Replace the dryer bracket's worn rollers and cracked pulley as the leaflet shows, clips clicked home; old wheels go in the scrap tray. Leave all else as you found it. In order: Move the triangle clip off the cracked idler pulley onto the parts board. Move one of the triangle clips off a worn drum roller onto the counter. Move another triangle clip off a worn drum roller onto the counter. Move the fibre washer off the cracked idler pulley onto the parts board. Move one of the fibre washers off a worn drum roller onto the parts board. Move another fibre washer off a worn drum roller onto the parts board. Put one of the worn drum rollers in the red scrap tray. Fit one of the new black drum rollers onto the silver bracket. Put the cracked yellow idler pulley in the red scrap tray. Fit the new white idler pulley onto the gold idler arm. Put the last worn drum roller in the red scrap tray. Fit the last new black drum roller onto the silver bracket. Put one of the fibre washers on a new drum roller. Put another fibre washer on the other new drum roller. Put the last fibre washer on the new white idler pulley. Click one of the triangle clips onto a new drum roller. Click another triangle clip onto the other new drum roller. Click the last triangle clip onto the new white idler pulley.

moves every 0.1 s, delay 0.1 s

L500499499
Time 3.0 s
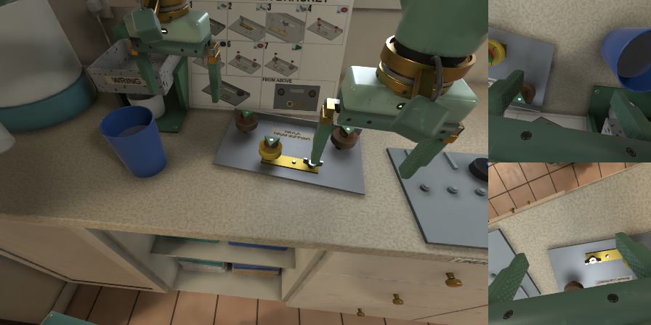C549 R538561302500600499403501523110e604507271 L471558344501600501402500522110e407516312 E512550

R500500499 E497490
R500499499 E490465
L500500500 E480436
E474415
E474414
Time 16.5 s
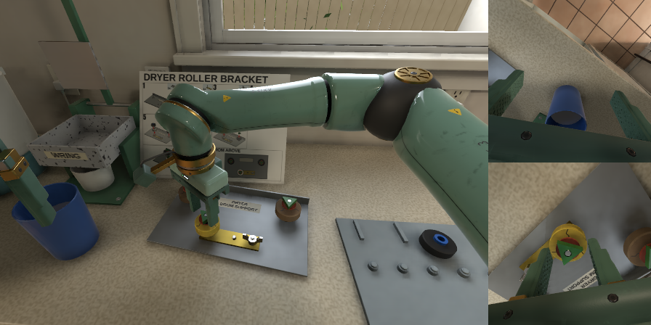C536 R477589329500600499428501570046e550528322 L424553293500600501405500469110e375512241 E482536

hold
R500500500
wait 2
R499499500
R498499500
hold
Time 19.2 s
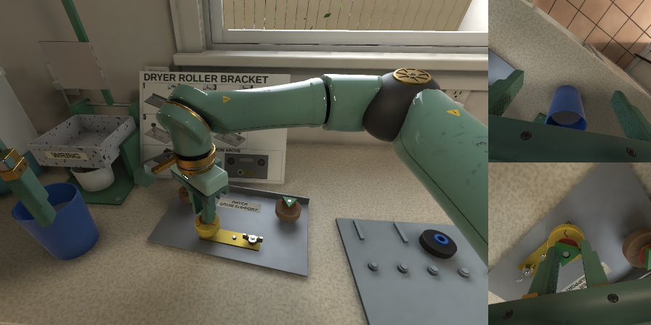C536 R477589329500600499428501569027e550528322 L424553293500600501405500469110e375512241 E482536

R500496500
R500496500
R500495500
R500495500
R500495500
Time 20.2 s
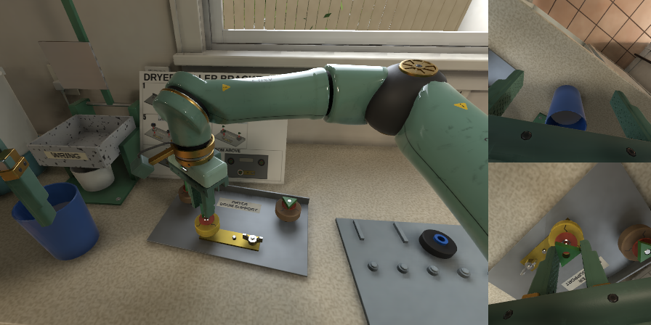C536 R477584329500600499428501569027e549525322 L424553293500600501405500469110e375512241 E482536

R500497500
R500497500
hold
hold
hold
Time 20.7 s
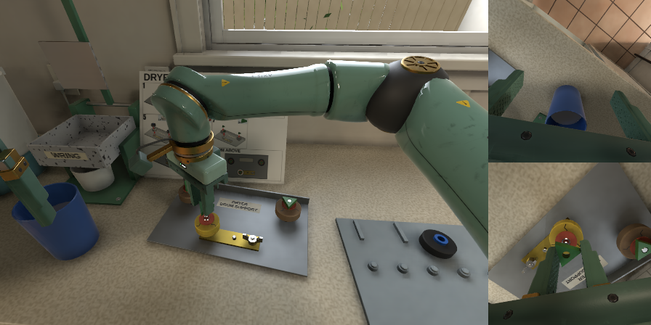C536 R477583329500600499428501569027e549524322 L424553293500600501405500469110e375512241 E482536

R504499498
R510499497
R520500495
R529500494
R537500492
R542500490
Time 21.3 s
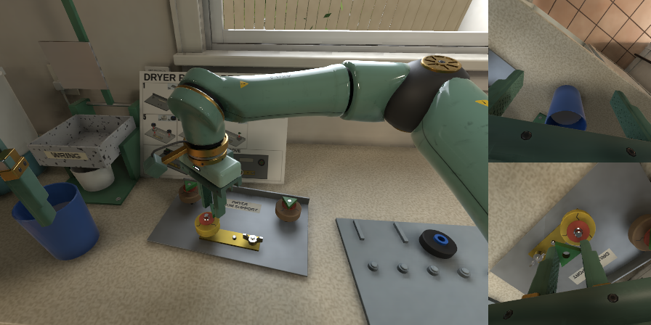C536 R484583327500600499428500569027e557524322 L424553293500600501405501469110e375512241 E482536

R545499489
R545498489
R546499489
R547500488
R548501488
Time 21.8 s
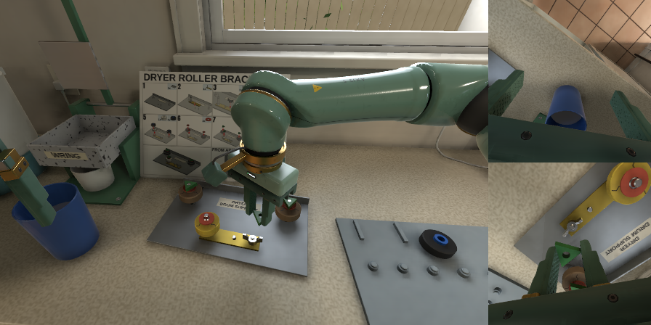C536 R507583322499600499428500569027e580524318 L424553293500600501405501469110e375512241 E482536

R548501489
R547503490
R546505490
R544507490
R543508489
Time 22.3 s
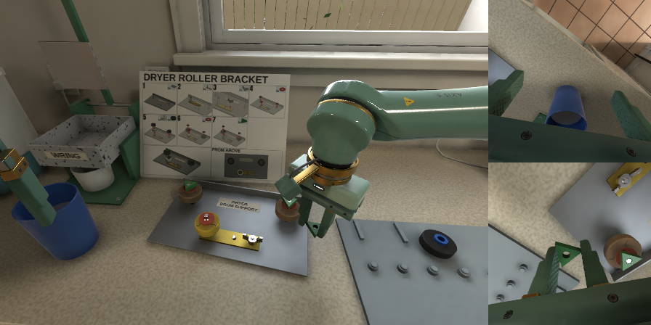C536 R531584316499600499428500569027e604527306 L424553293500600501405501469110e375512241 E482536

R543510488
R541510488
R537509490
R532507492
R524504495
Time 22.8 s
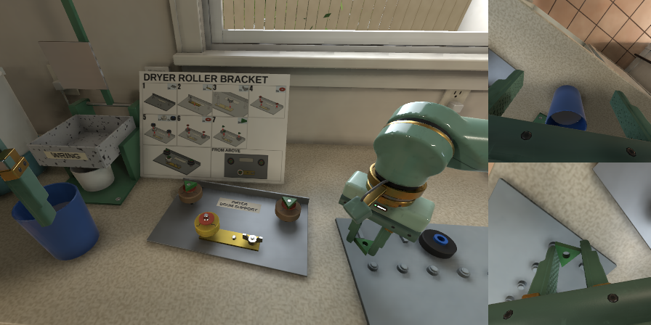C536 R552589311499600499428500569027e622536287 L424553293500600501405501469110e375512241 E482536

R515502497
R507501498
hold
hold
hold
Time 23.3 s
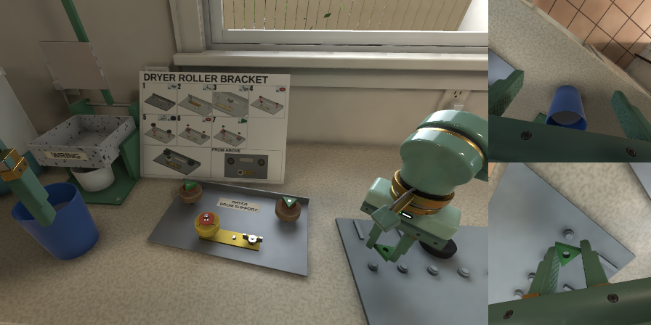C536 R560590309500600499428501569027e626539280 L424553293500600501405500469110e375512241 E482536

R502500502
R503501505
R506503508
R509504512
R513505516
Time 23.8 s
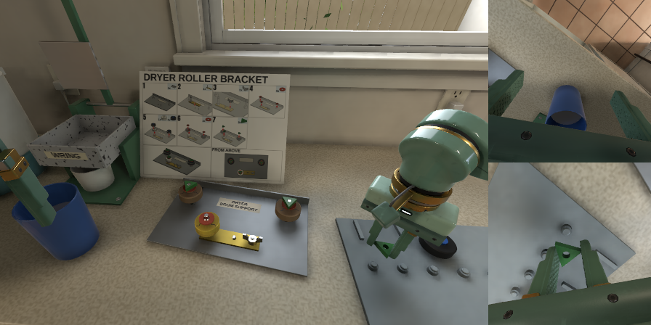C536 R561591312500600498428501569027e626539280 L424553293500600501405500469110e375512241 E482536

R516507519
R516508520
R516508520
R515510519
R514513518
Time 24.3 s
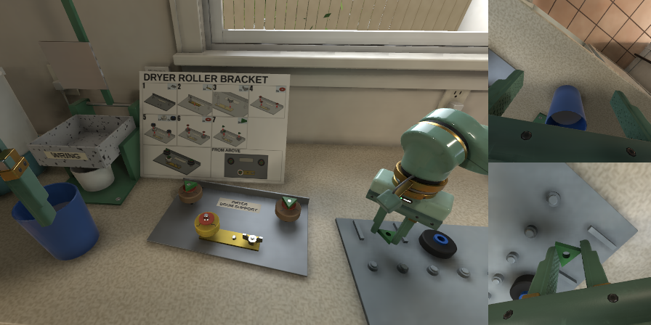C536 R569595322500600498428501569027e627541278 L424553293500600501405500469110e375512241 E482536

R510515512
R505515506
R501512501
R500507500
R500503499
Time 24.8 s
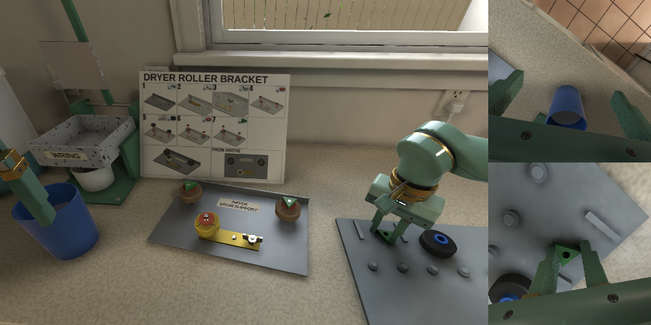C536 R573603326500600498428501569027e627541278 L424553293500600501405500469110e375512241 E482536

hold
hold
R500501500500500500515
hold
hold
hold
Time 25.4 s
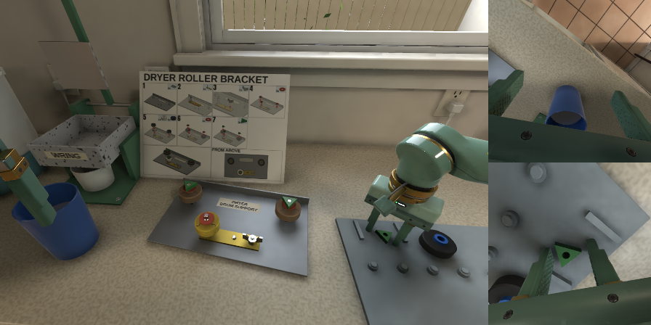C536 R573603326500600499428501569042e627542278 L424553293500600501405500469110e375512241 E482536

hold
R500499499
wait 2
R500495499
R499489499
R499481500
R497474501
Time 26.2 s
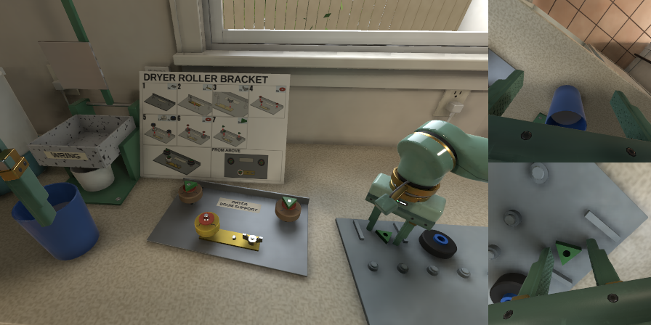C536 R573601326500600499428501569042e627541278 L424553293500600501405500469110e375512241 E482536

R489467503
R479466505
R468473508
R461482510e479481533
R459488511
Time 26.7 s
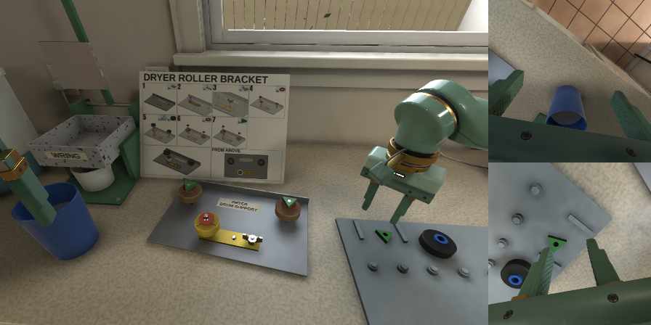C536 R564586329500600499428501569042e623537286 L424553293500600501405500469110e375512241 E482536

R458490512
R456494512
R454496513500501501500
R455498511e465490528
R457500508
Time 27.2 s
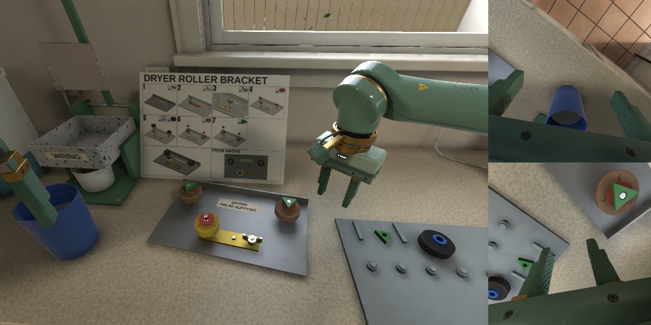C536 R542582335500600498428501570042e607530304 L424553293500600501405500469110e375512241 E482536

R462502507
R468503507
R477502505
R486501503
hold
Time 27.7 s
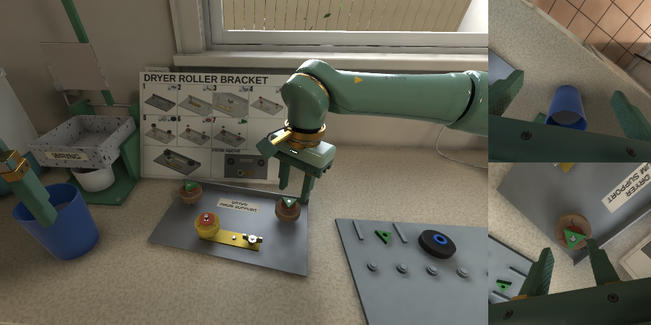C536 R523583339500600498429501570042e592527314 L424553293500600501405500469110e375512241 E482536

R499500500
hold
hold
R500501500
R499504500
R499508501
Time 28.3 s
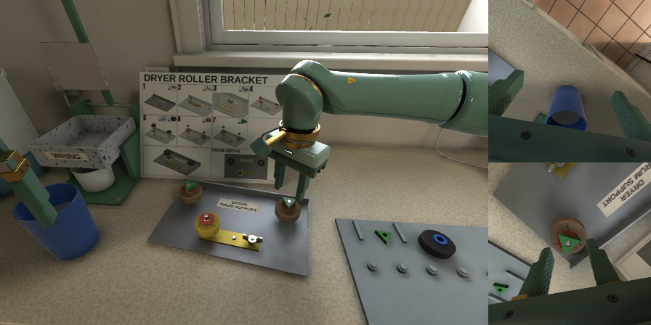C536 R522583340500600499429501570042e590528315 L424553293500600501405500469110e375512241 E482536

R500511501
R500512501
R500512500
R500510500
R500507500
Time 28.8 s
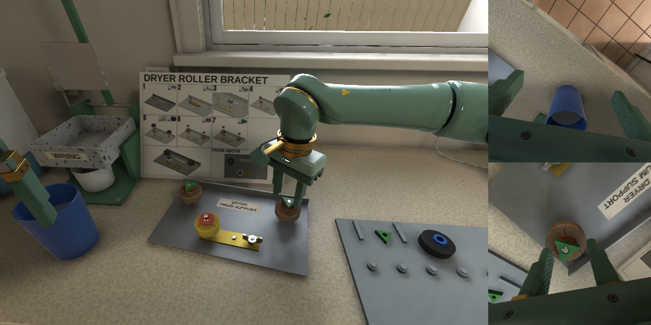C536 R521589340500600499429501570042e590530315 L424553293500600501405500469110e375512241 E482536

R501503500
hold
hold
hold
R500500499500500500460
R501500498500500500460
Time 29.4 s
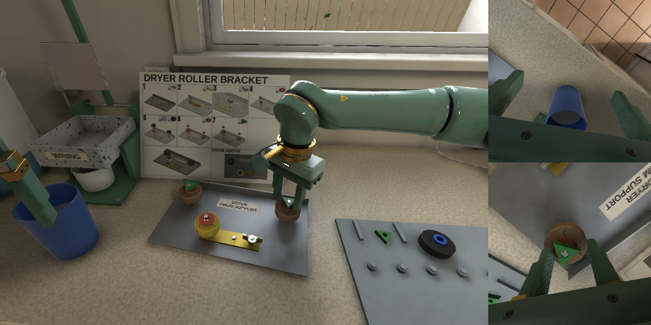C536 R522591340500600499429501570042e590532315 L424553293500600501405500469110e375512241 E482536

R501499498500500500465
R501499499
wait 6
R500498500
R500497500
R500495500
R500493500
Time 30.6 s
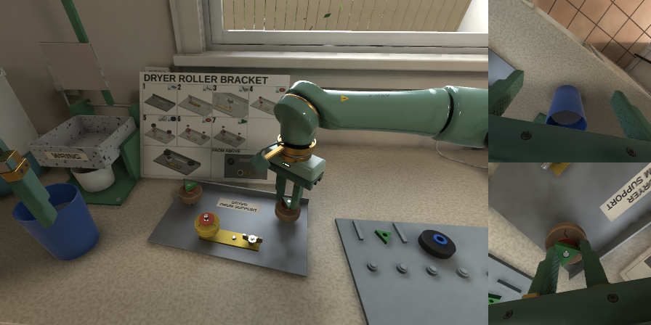C536 R522591340500600498429501570027e590532315 L424553293500600501405500469110e375512241 E482536

R500493499
R500495499
R500496499
R500496499
R500495499
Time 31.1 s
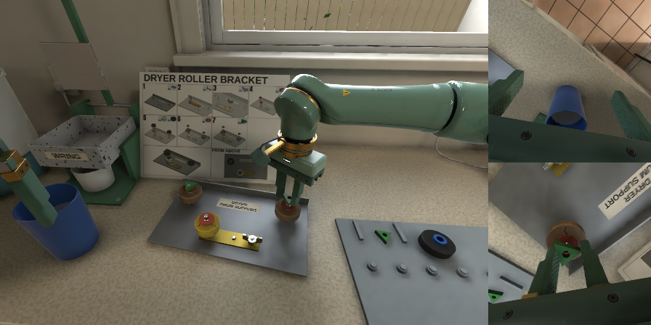C536 R522588340500600499429501570027e590530315 L424553293500600501405500469110e375512241 E482536

R500495499
R500496499
R500496499
R500495500
R500495500
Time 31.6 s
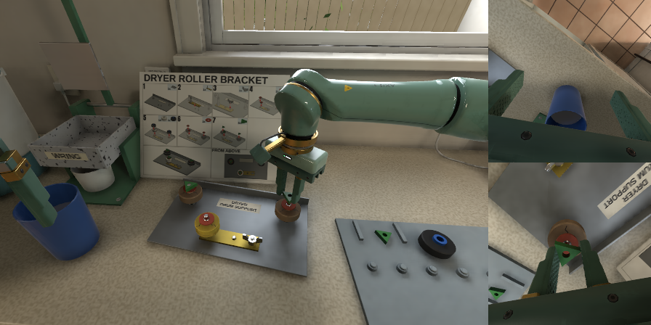C536 R522586340500600499429501570027e590529315 L424553293500600501405500469110e375512241 E482536

R500496499
R500497499
hold
hold
hold
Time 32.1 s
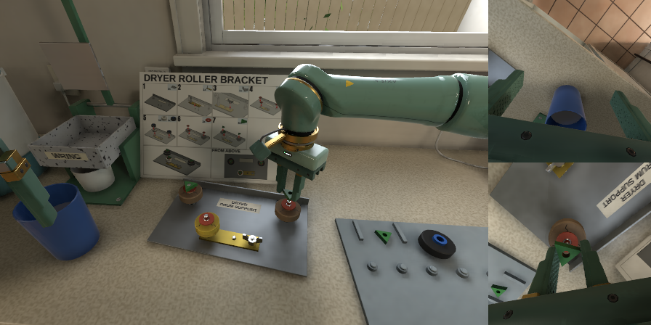C536 R522585340500600499429501570027e590528315 L424553293500600501405500469110e375512241 E482536

R499500498
R497500495
R494499489
R490499483
R487500478
R486503475
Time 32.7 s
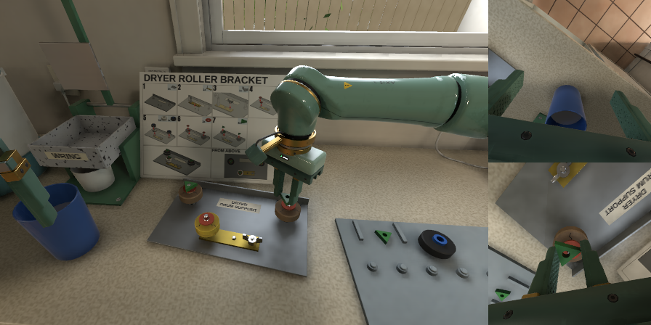C536 R519585336500600499429501570027e589528315 L424553293500600501405500469110e375512241 E482536

R485504473
R485505473
R484506472
R484508472
R485508473
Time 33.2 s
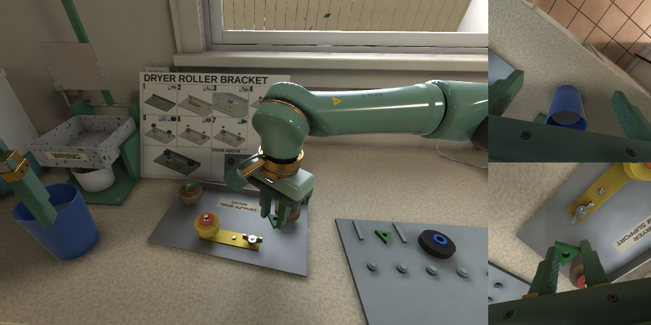C536 R511587322500600499429501570027e584530318 L424553293500600501405500469110e375512241 E482536

R486509474
R486510474
R486509474
R485509474
R485511475
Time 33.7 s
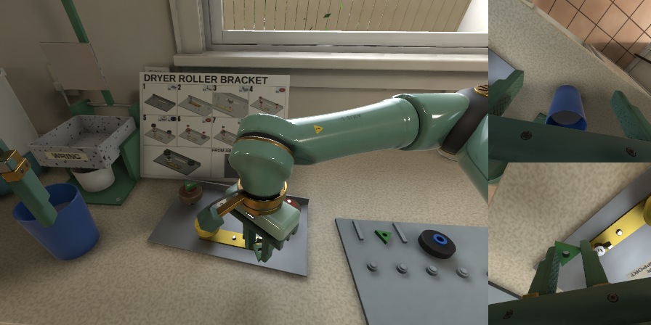C536 R503592309500600499429501570027e575533321 L424553293500600501405500469110e375512241 E482536

R487516479
R490521484
R495522491
R499520497
R500515499
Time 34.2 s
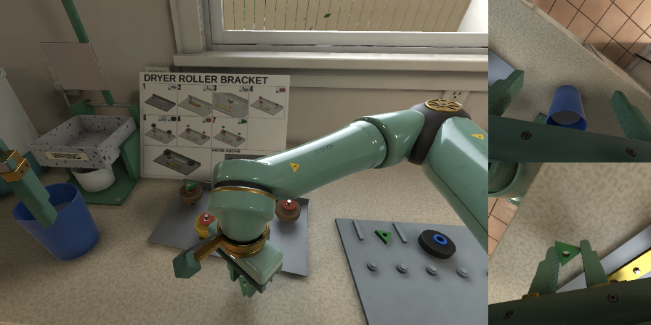C536 R497601299500600499429501570027e566539323 L424553293500600501405500469110e375512241 E482536

R500509500
R500504500
hold
hold
R500500500500500500515
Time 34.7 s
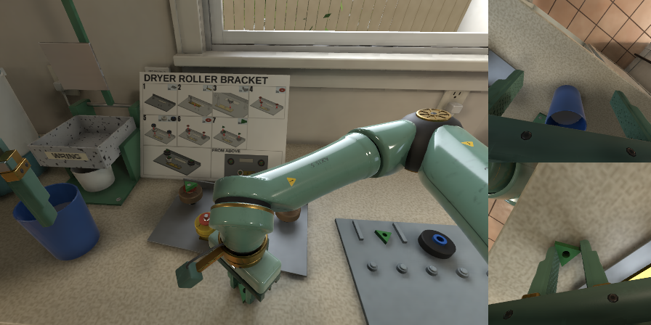C536 R497606299500600498429501570027e566542323 L424553293500600501405500469110e375512241 E482536

hold
hold
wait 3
R499495500
R499491500
R500483500
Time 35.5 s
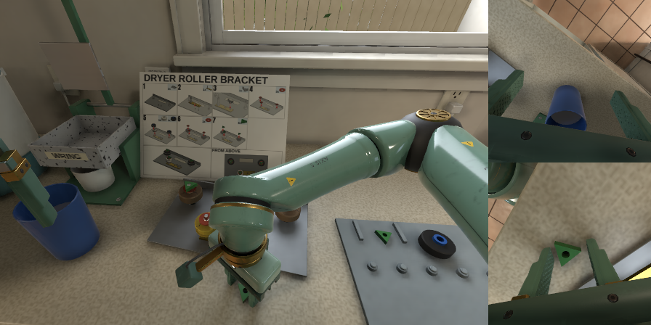C536 R497605300500600498429501570042e565541323 L424553293500600501405500469110e375512241 E482536

R500477501
R497469506
R493465512
R487470520
R482478526
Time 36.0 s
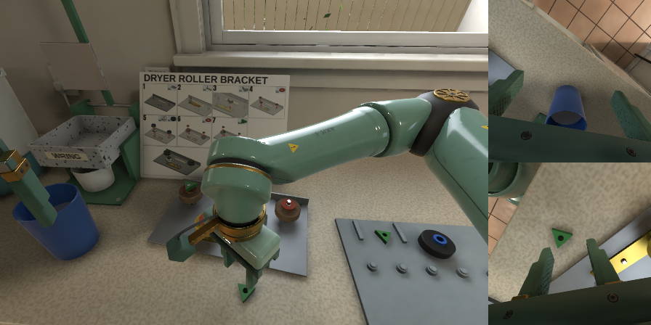C536 R495592302500600499429501570042e565533323 L424553293500600501405500469110e375512241 E482536

R479483531
R478485533
R479488534
R479491535
R478496536
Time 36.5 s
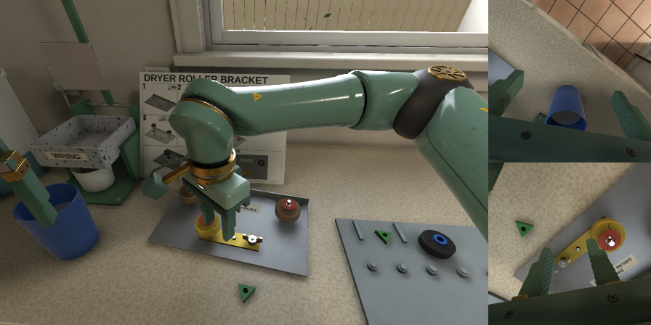C536 R485583318500600498429502570042e558527322 L424553293500600501405500469110e375512241 E482536

R478500536
R479503535
R479505535
R478504536
R477503537
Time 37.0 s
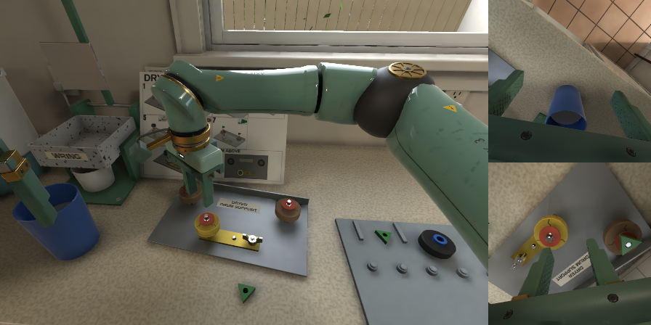C536 R474583337500600498429502570042e545526322 L424553293500600501405500469110e375512241 E482536

R478503534
R483503528
R489503519
R494503511
R497502505
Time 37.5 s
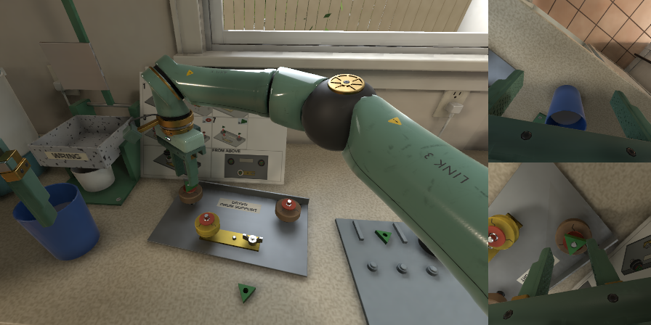C536 R464584353500600498429502570042e528529318 L424553293500600501405500469110e376512241 E482536

hold
hold
hold
R500502500
R500505500
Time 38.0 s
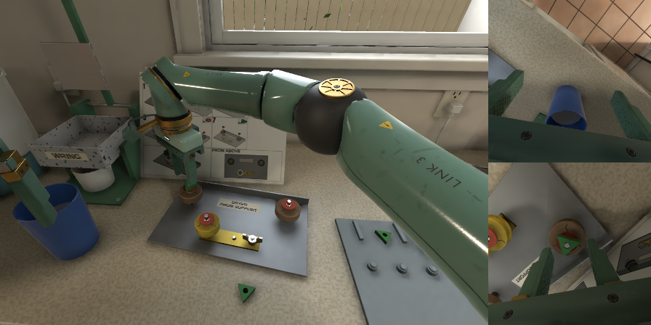C536 R463585354500600498429501570042e526529317 L424553293500600501405500469110e375512241 E482536

R501510499
R501514499
R501513500
R501508501
R501503501
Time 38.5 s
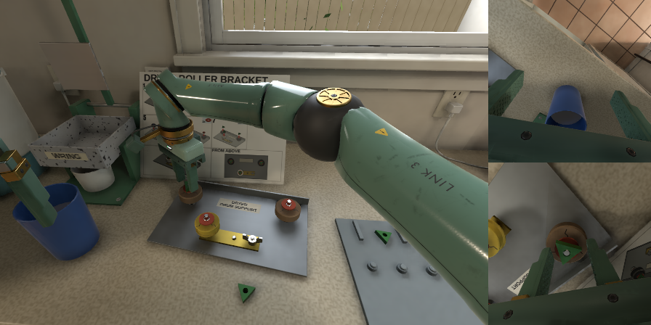C536 R463590354500600498429501570042e526532317 L424553293500600501405500469110e375512241 E482536

hold
hold
R500500499500500500460
R500500499500500500460
R500499499501500500469
hold
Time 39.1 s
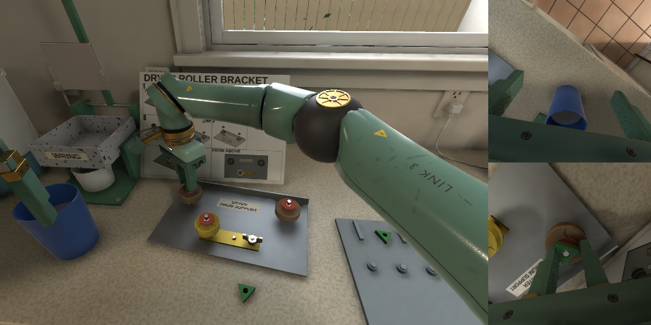C536 R464591355500600498429501570027e526533318 L424553293500600501405500469110e375512241 E482536

hold
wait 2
R501498500
R501497500
R501495500500500500500
R500494500
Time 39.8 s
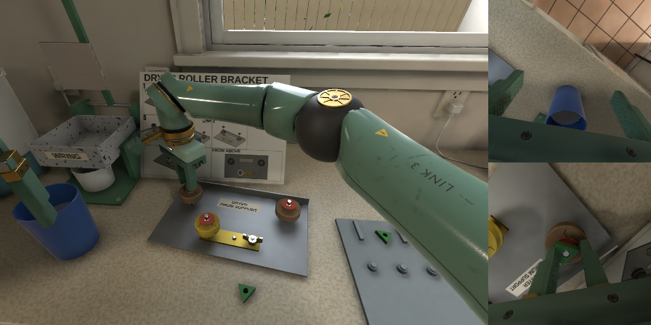C536 R464591355500600499429501570027e527533318 L424553293500600501405500469110e375512241 E482536

R500495500
R500496500
R501496499
R501496499
R500495499
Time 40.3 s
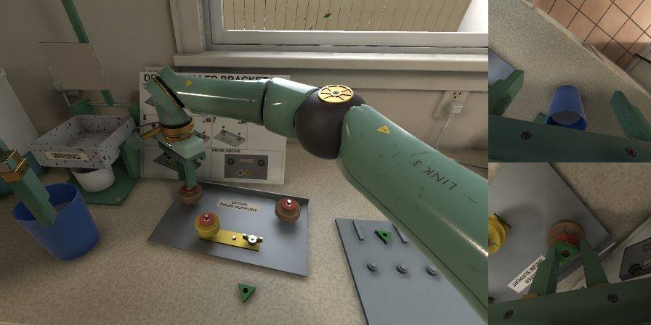C536 R464588355500600499429501570027e527531317 L424553293500600501405500469110e375512241 E482536

R499495499
R500495499
R500495499
R500495499
R500496499
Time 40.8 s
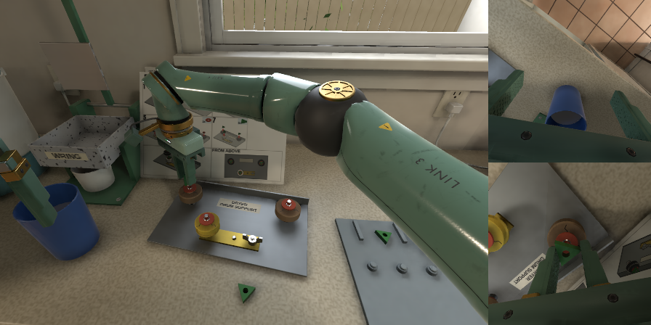C536 R464586354500600499429501570027e526530317 L424553293500600501405500469110e375512241 E482536

R501496500
hold
R501498500
R500499500
hold
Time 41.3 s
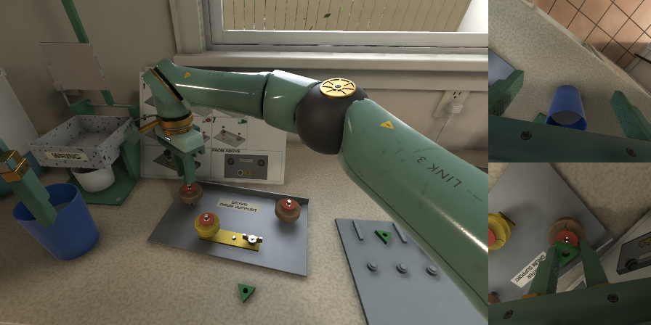C536 R464585355500600499429501570027e526529317 L424553293500600501405500469110e375512241 E482536

hold
hold
R501499496
R502499491
R503498485
R505498478
